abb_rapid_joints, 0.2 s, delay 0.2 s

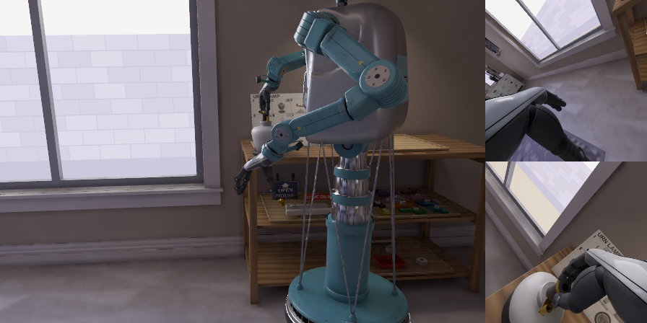R joints 91 37 -102 119 49 -100 125, 464 -187 940, 0 1 -100, 76 -65 0, 21, tips 14 28 124, 23 63 125, 5 65 125. L joints -56 22 20 126 33 -31 -4, 179 374 748, 0 0 -100, -100 0 0, 96, tips 15 12 123, 21 -106 124, 4 -106 125. Torso joints 323. Base. Camera -387 1330 1097, 53 -82 -22, -84 -54 -2
T_ROB_R: MoveAbsJ [91.3,36.9,-101.8,119.1,48.7,-100.3,124.9], vmax, fine, tool0;
T_ROB_R: g_MoveTo 21.3;
T_ROB_R: Set_thumb [13.7,27.8,124.1];
T_ROB_R: Set_index [23.5,62.9,124.7];
T_ROB_R: Set_middle [5.4,65.3,124.7];
T_ROB_L: MoveAbsJ [-56.3,22.3,20.1,125.6,33.2,-30.5,-4.2], vmax, fine, tool0;
T_ROB_L: g_MoveTo 96.0;
T_ROB_L: Set_thumb [15.1,12.0,123.1];
T_ROB_L: Set_index [21.2,-105.7,124.2];
T_ROB_L: Set_middle [4.1,-106.2,125.3];
Set_torso [323.4];
Set_base [0.0,0.0,0.0];

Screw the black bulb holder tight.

T_ROB_R: MoveAbsJ [97.3,24.6,-107.8,102.9,72.0,-107.2,156.4], vmax, fine, tool0;
T_ROB_R: g_MoveTo 7.8;
T_ROB_R: Set_thumb [13.6,27.3,123.9];
T_ROB_R: Set_index [23.5,62.3,124.8];
T_ROB_R: Set_middle [5.4,64.8,124.8];
T_ROB_L: MoveAbsJ [-56.3,22.3,20.2,125.7,33.2,-30.6,-4.2], vmax, fine, tool0;
